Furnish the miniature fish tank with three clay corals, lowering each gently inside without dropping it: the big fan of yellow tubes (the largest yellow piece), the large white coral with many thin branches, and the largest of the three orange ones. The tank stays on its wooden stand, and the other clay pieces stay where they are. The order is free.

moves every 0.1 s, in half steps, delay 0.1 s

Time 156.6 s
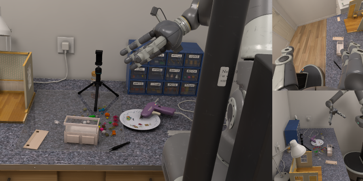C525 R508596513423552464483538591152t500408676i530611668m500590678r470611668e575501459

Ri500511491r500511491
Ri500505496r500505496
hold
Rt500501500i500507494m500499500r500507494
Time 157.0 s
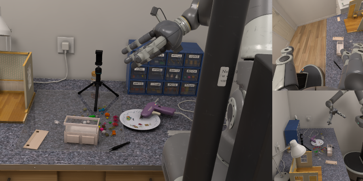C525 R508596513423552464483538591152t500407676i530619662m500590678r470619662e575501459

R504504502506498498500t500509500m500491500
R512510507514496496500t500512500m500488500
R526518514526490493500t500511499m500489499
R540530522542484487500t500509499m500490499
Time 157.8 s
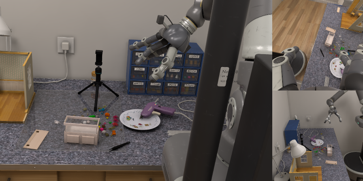C525 R522607521440578482462492592114t500427676i530625657m500564678r470625657e575498453

R552544529553466471500t500508500m500488500
R550544530552466469500t500508499m500488500
R552544529548464467500t500509500m500488500
R553544530546462464500t500509500m500488500
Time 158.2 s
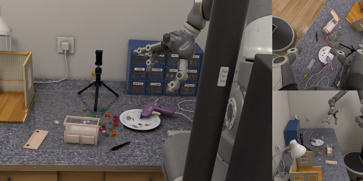C525 R533617527458591499439473574093t500435676i530625657m500551678r470625657e575496449

R554548532545460462500t500510500m500488500
R559554533541456460500t500510500m500488500
R568560540535450458500t500510500m500488500
R577570546528442458500t500510500m500488500
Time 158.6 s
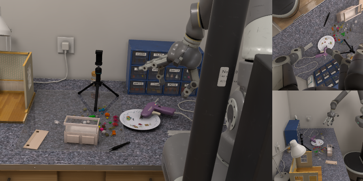C525 R548630537484597521409478535066t500446676i530625657m500535678r470625657e573497450

R584576550518438462500t500511500m500489500
R588580553507438470500t500512500m500495500
R589582554498438475500t500512500m500496500
R592584555494436480500t500512500
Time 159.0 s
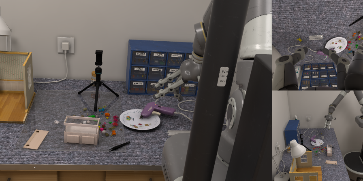C525 R567647548496597523401499486044t500459676i530625657m500526678r470625657e578506467

R590582556491436482500t500513500
R592582555492438484500t500502499m500498499
R582586550489440486500t500503499i500497502m500494498r500497502
R570588543484442486500t500505500i500499500m500501500r500499500
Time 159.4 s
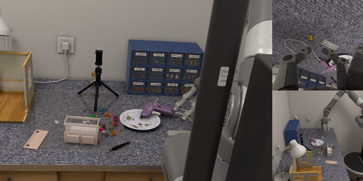C525 R587666560499599513420507441032t500467676i530624658m500523677r470624658e593524485

R548578531486454490500t500503500m500498500
R522556517488470493500t500505499i500496504m500495499r500496504
R508530505492486495500t500503500i500502499m500502501r500502499
R501510502498496497500t500503500i500501500m500499500r500501500
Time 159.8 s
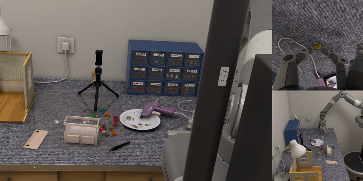C525 R594679564502600503438504422025t500472675i530622659m500520677r470622659e597538494

Ri500502498m500505501r500502498
hold
hold
R499506498i500501499r500501499
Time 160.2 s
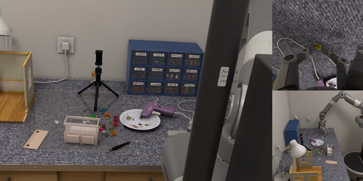C525 R594679565503600503438504422027t500473676i530624658m500524678r470624658e597538494

R497516499
R497524499e492514510
R497528499
R497524499
